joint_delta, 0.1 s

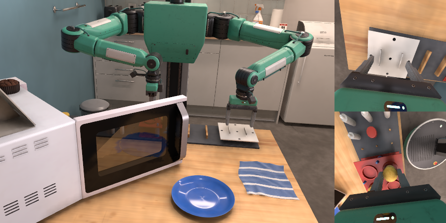R joints 84 29 -100 113 -101 81 -5, 479 -62 106, 0 0 -100, -100 0 0, 40. L joints 82 61 -101 111 -101 74 -128, 520 327 76, 1 -1 -100, 1 -100 1, 94. Torso joints 604. Base. Camera 1708 94 634, -91 -7 -41, -9 100 4

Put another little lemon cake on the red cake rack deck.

R491499494495489493499498 B500500500
